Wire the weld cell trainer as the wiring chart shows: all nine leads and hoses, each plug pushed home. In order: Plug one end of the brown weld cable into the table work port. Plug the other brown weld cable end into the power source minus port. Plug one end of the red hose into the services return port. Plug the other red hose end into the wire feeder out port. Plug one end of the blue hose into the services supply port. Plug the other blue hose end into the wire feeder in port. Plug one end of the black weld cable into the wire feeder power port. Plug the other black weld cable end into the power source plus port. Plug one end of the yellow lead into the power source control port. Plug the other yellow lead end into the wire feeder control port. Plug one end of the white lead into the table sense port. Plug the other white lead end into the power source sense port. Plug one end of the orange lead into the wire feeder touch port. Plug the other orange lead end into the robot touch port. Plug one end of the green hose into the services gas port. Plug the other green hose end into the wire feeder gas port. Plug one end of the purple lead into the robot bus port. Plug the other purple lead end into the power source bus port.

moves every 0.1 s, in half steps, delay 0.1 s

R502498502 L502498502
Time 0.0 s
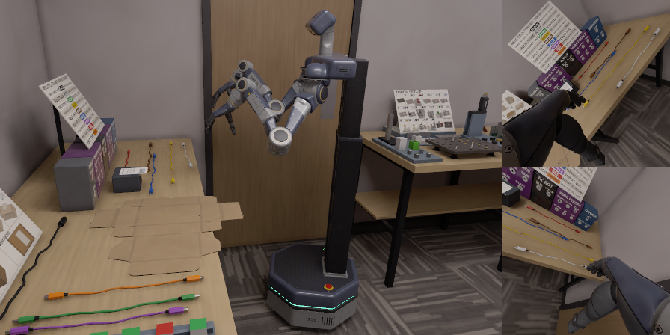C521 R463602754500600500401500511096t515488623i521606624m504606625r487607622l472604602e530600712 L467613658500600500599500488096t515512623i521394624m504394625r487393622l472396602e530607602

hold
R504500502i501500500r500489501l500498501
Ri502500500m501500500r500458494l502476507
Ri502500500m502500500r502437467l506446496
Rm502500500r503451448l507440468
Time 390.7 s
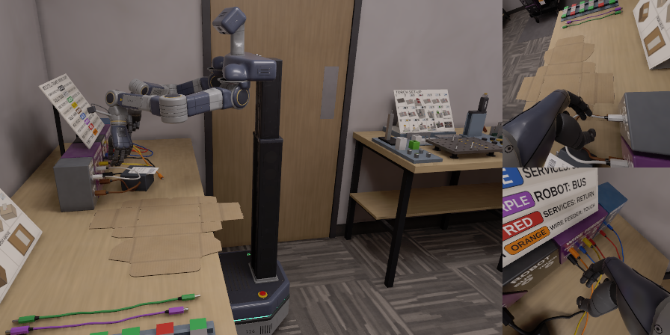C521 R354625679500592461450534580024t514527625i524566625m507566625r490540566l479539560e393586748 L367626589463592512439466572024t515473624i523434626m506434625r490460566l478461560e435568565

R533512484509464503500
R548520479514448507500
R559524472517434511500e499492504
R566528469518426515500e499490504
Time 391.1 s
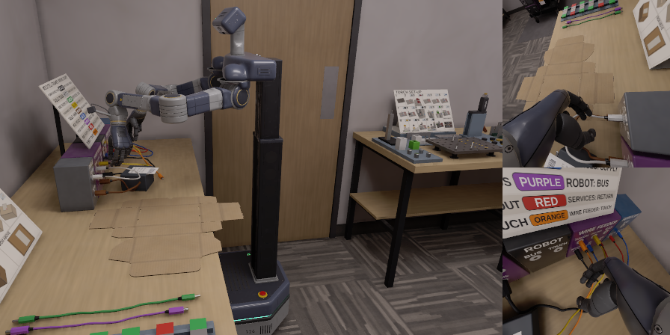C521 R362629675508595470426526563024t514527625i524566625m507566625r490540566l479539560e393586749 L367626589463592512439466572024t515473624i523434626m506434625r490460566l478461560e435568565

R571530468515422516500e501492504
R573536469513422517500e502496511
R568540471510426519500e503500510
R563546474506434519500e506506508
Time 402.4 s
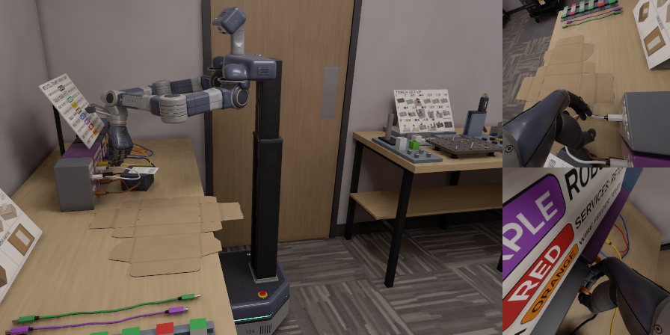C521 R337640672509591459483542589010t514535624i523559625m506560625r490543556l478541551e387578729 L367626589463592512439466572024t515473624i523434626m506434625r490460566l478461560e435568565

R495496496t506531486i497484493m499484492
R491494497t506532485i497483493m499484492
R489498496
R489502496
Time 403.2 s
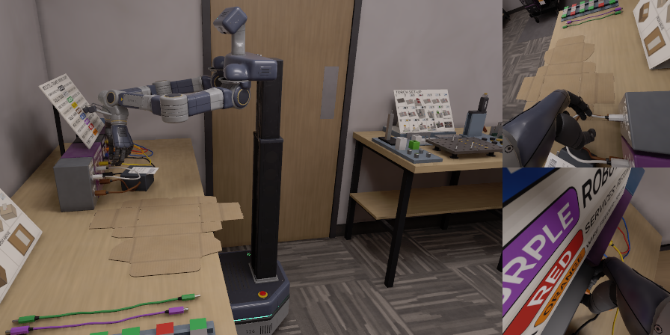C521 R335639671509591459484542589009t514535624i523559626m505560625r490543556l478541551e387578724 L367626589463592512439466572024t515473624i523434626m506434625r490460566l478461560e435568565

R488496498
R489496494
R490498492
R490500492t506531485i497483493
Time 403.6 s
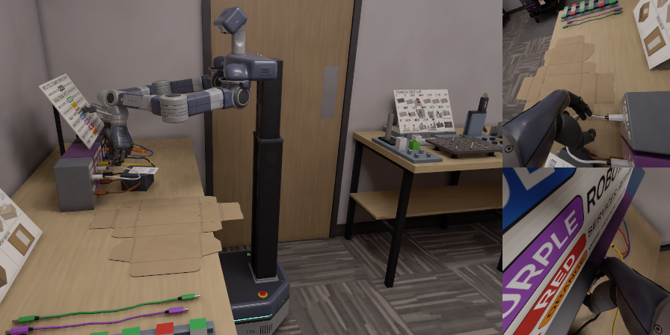C521 R334639671510591459484542589009t513536624i523560626m505560625r490543556l478541551e387578723 L367626589463592512439466572024t515473624i523434626m506434625r490460566l478461560e435568565

R497500497
R502500501
R504500501
hold
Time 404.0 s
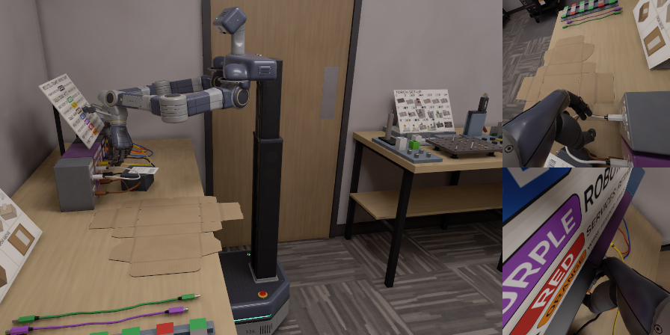C521 R334639671509591459483542589009t513536624i523560626m505560625r490543556l478541551e387578725 L367626589463592512439466572024t515473624i523434626m506434625r490460566l478461560e435568565

hold
R504500499
R508500501t504524490i499487495m500488494
Rt501508498i500496499m500496499
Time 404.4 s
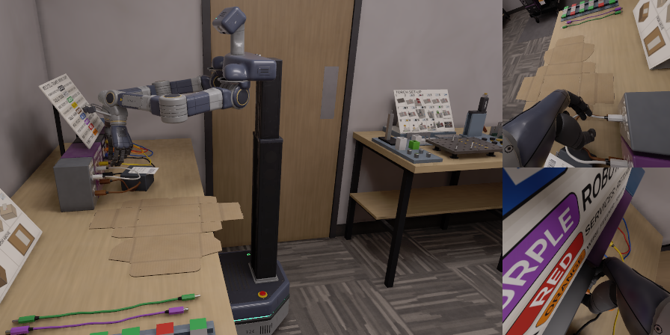C521 R335639671509591459483542589009t514535624i523560626m506560625r490543556l478541551e387578726 L367626589463592512439466572024t515473624i523434626m506434625r490460566l478461560e435568565

Rt499499500i499501500m500501500
Rt499498500i499502500m499502500
Rt499497500i499503500m499503500
R504498501t499497500i500504500m500504500
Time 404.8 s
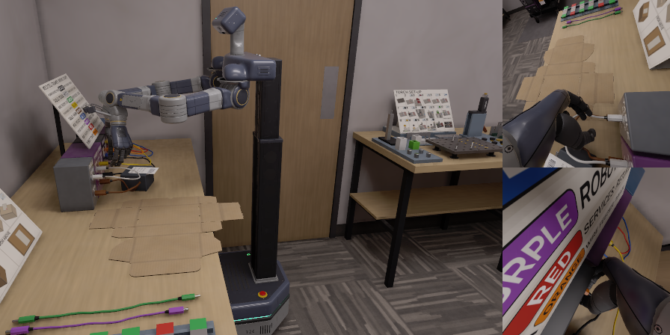C521 R335639671509591459483542589014t514533624i523562626m505563626r490543556l478541551e387578726 L367626589463592512439466572024t515473624i523434626m506434625r490460566l478461560e435568565

Rt500495500i500504500m501505500r500498504l500500503
Rt501496500m501502500r500499503l500499503
Ri501501499r500498506l501498506
Rt501499500r500499504l500499503
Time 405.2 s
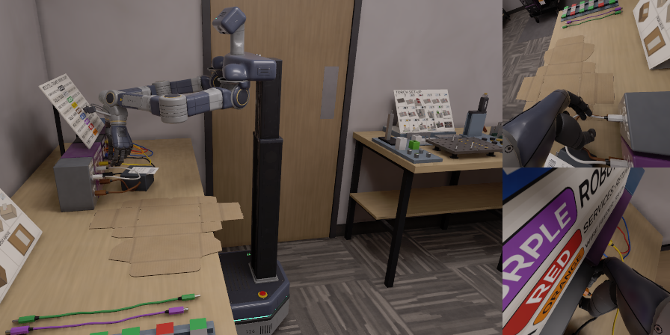C521 R335639671509591459483542589023t514528624i523566626m506567626r490541559l478541553e387578726 L367626589463592512439466572024t515473624i523434626m506434625r490460566l478461560e435568565

hold
Rr500500502l500500502
R503496503r500500502
R504486508r500500502
R504476512r500500502l501500502e499486510
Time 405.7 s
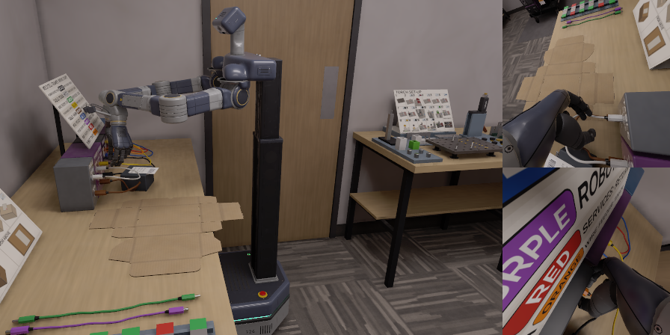C521 R335639671509591459483542589023t514528624i524566625m506566626r490540564l478540558e387578726 L367626589463592512439466572024t515473624i523434626m506434625r490460566l478461560e435568565

R517466517501500504500r500500502e499484527
R538458518501498509500e501484545
R565458515503496516500e505488557
R585464511505496523500e510494561
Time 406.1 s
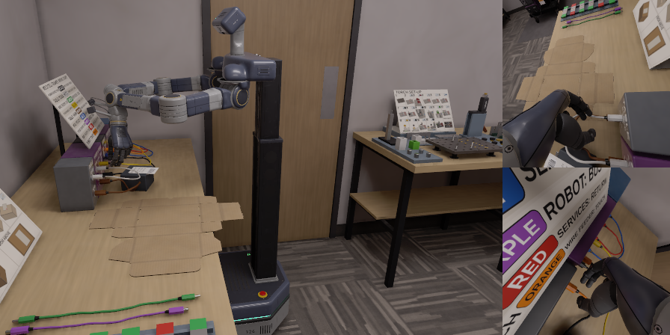C521 R341631674504591459480541589023t514528624i524566625m506566626r490540566l479540559e387575733 L367626589463592512439466572024t515473624i523434626m506434625r490460566l478461560e435568565

R580472509503496520500e509496546
R562482505503498516500
R540490502501498509500
R521494501501498504500
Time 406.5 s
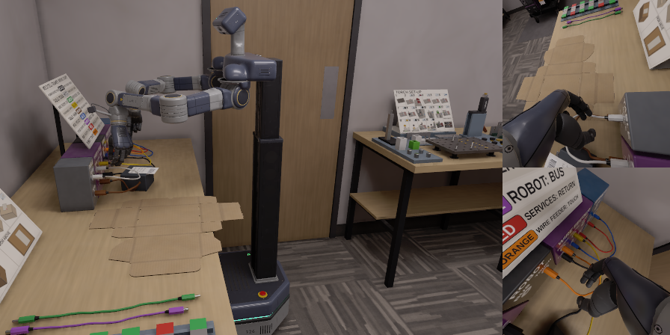C521 R356626676492592462472535589023t514528624i524566625m506566626r490540566l479540559e389574744 L367626589463592512439466572024t515473624i523434626m506434625r490460566l478461560e435568565

R510498501
hold
R504498501
hold
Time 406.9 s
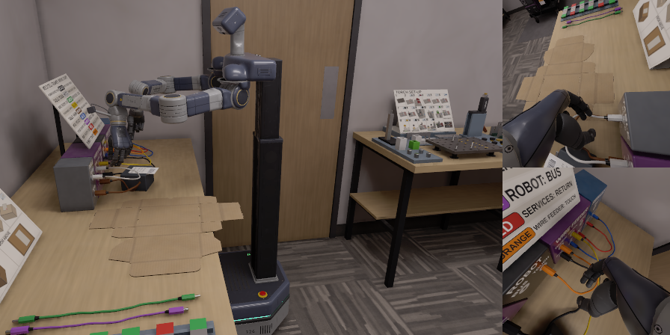C521 R357626676491592462471534589023t514528624i524566625m506566626r490540566l479540559e389574745 L367626589463592512439466572024t515473624i523434626m506434625r490460566l478461560e435568565

hold
hold
B499503500
B496512500
B491525500
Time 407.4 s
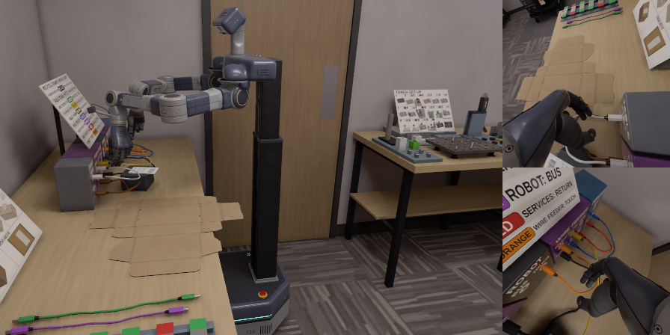C521 R357626676491592462471535589023t514528624i524566625m506566626r490540566l479540559e390574744 L367626589463592512439466572024t515473624i523434626m506434625r490460566l478461560e435568564

B486538500
B483548501
B481553501
B480554500
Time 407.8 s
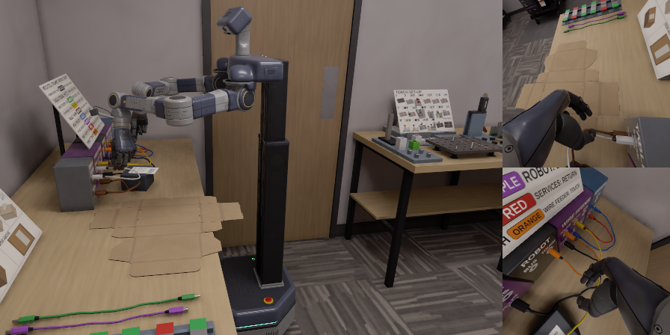C521 R366626662491592461471535589023t514528624i524566625m506566626r490540566l479540559e398574730 L376626575463592511439466572024t515473624i523434626m506434625r490460566l478461560e445568550

B481552500
B484545500
B488535500
B492522500
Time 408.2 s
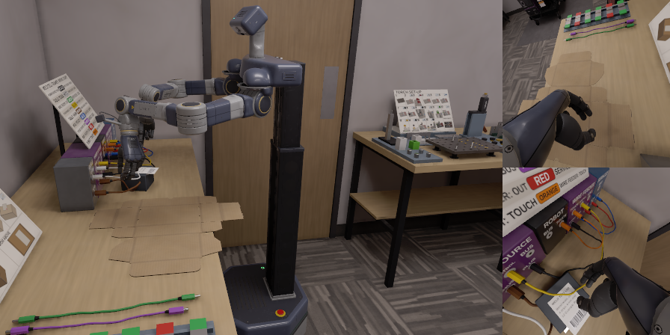C521 R379625640491592462471534589023t514528624i524566625m506566626r490540566l479540559e411574710 L389626554462592512439466571024t515473624i523434626m506434625r490460566l478461560e457568530

B497510500
B500509500
B502519500
B504533500
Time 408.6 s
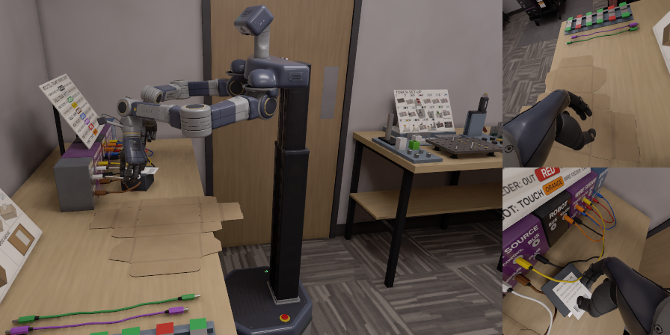C521 R382626635491592462471535589023t514528624i524566625m506566626r490540566l479540559e414574704 L392626549463592512439466572024t515473624i523434626m506434625r490460566l478461560e460568524

B505544501
R507496479 B506552501
B506555501
B506553501
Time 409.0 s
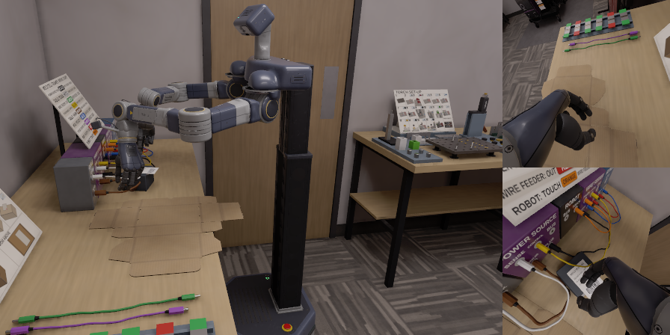C521 R384626616491592462471534589023t514528624i524566625m506566626r490540566l479540559e416574685 L394626530463592512439466571024t515473624i523434626m506434625r490460566l478461560e463569506

B505547500
B504538500
B503526500
B501513501
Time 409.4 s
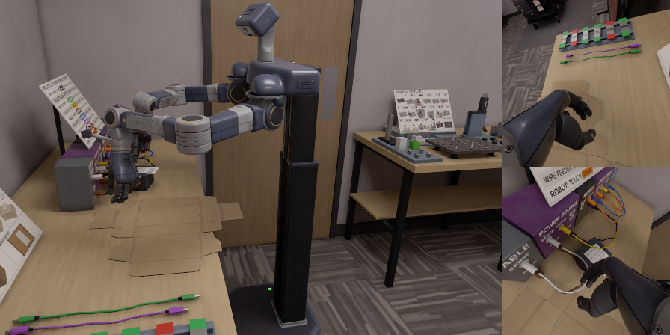C521 R386626594491592462471534589023t514528624i524566625m506566626r490540566l479540559e418574665 L396626508463592512439466571024t515473624i523434626m506434625r490460566l478461560e465568485

hold
hold
hold
hold
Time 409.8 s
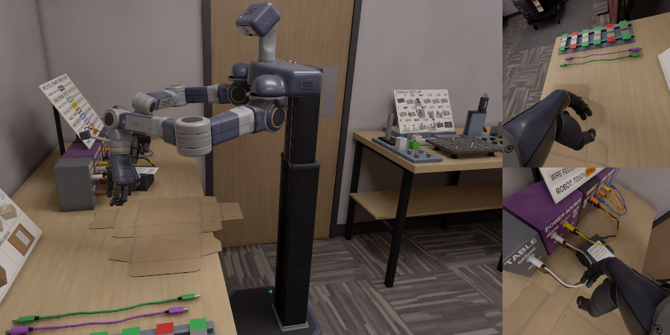C521 R387626592491592462471535589023t514528624i524566625m506566626r490540566l479540559e419574661 L397626506463592512439466571024t515473624i523434626m506434625r490460566l478461560e465568482

hold
hold
hold
hold
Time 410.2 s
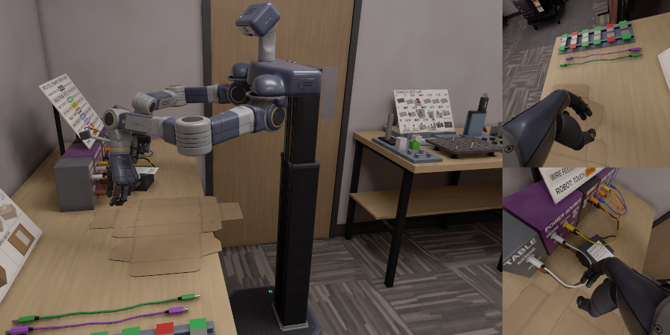C521 R387626591491592462471534589023t514528624i524566625m506566626r490540566l479540559e419574661 L397626505463592512439466571024t515473624i523434626m506434625r490460566l478461560e465568481

L512500491498518499500
L523504478497538497500
L532506465496556494500
L537508456494568494500e564484457
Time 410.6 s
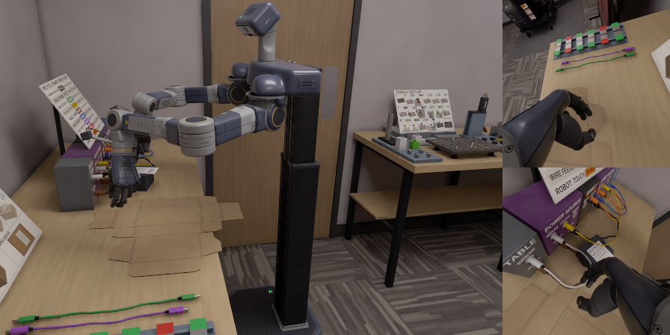C521 R387626592491592462471535589023t514528624i524566625m506566626r490540566l479540559e419574661 L399627503466593516449468580024t515473624i523434626m506434625r490460566l478461560e469568478

L543508452491578495500e575480457
L545508453491582497500e585486461
L547508453491584497500e594494464
L547510453488584498500e603494469
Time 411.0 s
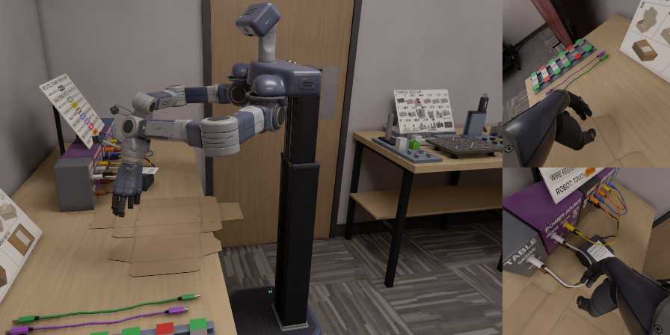C521 R387625592491592462471534589023t514528624i524566625m506566626r490540566l479540559e419574661 L408629493481595526499474597024t515473624i523434626m506434625r490460566l478461560e486565469

L546510455489584500500e604496478
L546510455489584500500e605500485
L547508453490584503500e602502495
Re500500500 L548512456490584505500e591496501
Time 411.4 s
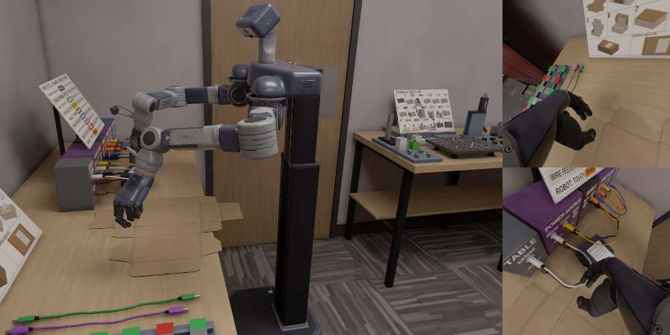C521 R387625592491592462471534589023t514528624i524566625m506566626r490540566l479540559e419574661 L419631483498597524558481579024t515473624i523434626m506434625r490460566l478461560e509564464

Re500502500 L544510461491576507500e576500507
L539506463494568506500e559514507
L536506466495566507500e548534509
L536508466495566507500
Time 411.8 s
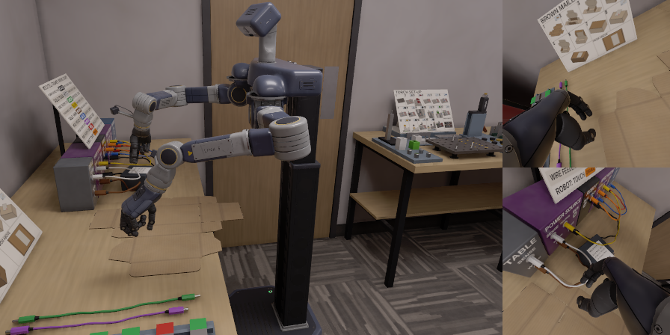C521 R387625592491592462471534589023t514528624i524566625m506566626r490540566l479540559e419574661 L429634473506598517593488536024t515473624i523434626m506434625r490460566l478461560e527565465

L538508465495566507500e528566512
L542508462497572509500e513590516
L547510460498578510500e496574511
L547514458499580508500
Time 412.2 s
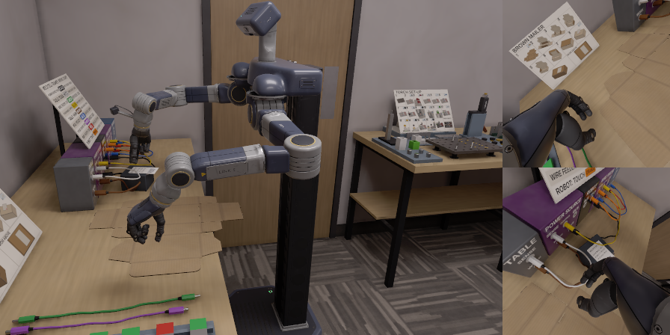C521 R387626592491592462471534589023t514528624i524566625m506566626r490540566l479540559e419574661 L437636464507599510599494486024t515473624i523434626m506434625r490460566l478461560e534579468

L545518457499580508500
L544530461501578509500
L542540462504572508500
L536552464504564506500e425498490
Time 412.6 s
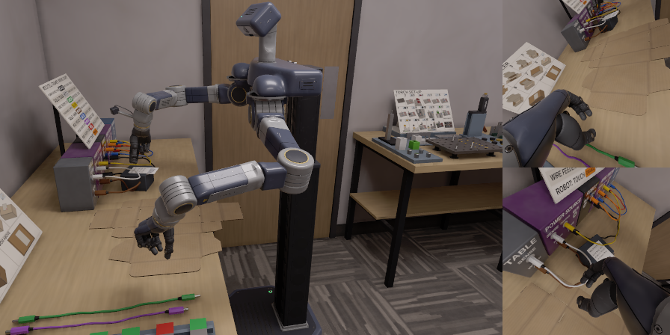C521 R387626591491592462471534589023t514528624i524566625m506566626r490540566l479540559e419574661 L447641454505600508574502433024t515473624i523434626m506434625r490460566l478461560e528587468

L532560469503558503500e423494495
L526550475501546503500e428500499
L518536485499532502500e444502501
L512520491499520502500
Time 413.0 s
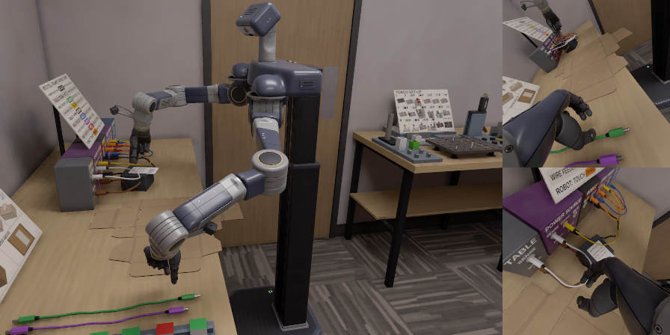C521 R387626591491592462471534589023t514528624i524566625m506566626r490540566l479540559e419574661 L454653447504599509540507409024t515473624i523434626m506434625r490460566l478461560e512587467

L508510496500510500500
L505504498498504499500
L502500501498502499500
L501498503
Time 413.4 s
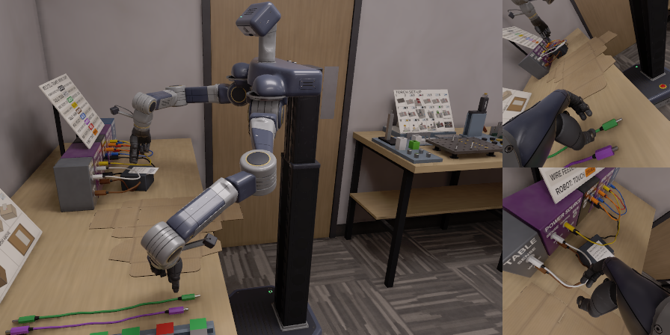C521 R387626592491592462471534589023t514528624i524566625m506566626r490540566l479540559e419574661 L455656446504600509531507405024t515473624i523434626m506434625r490460566l478461560e507588467

hold
hold
L514506503500498500500
L526514505500496500500
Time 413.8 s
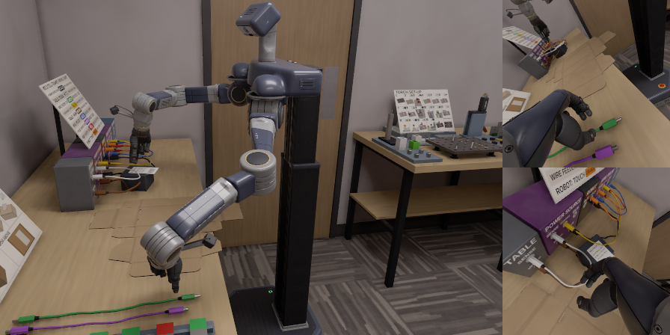C521 R387626592491592462471534589023t514528624i524566625m506566626r490540566l479540559e419574661 L455656446504600509530507405024t515473624i523434626m506434625r490460566l478461560e507587467

L531522507500496500500
L530526507500496500500
L519530505
L509530503
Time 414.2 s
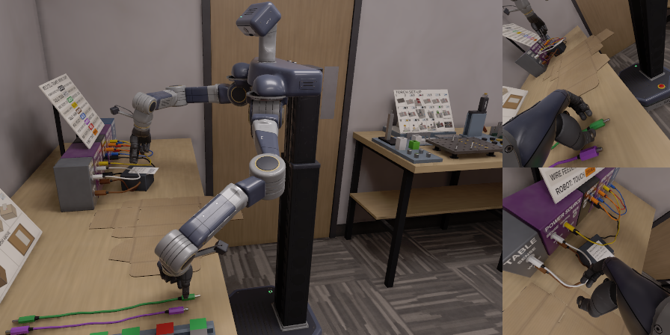C521 R387626591491592462471534589023t514528624i524566625m506566626r490540566l479540559e419574661 L461662446504599509533507406024t515473624i523434626m506434625r490460566l478461560e513590468

L503526503
L501518503
L501508503
L503504503t500497501i501506500m500505500
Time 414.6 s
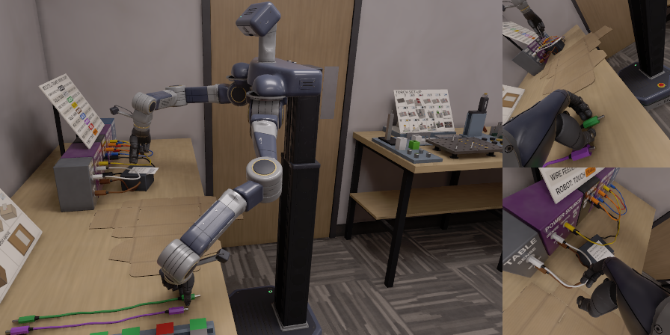C521 R387626592491592462471534589023t514528624i524566625m506566626r490540566l479540559e419574661 L462667446504599509533507406023t515472624i523434626m506434625r490460566l478461560e511593469

hold
Lt500496501i500507500m500506500
Lt501494500i500507500m500506500
Lt500493500i500507500m500506500
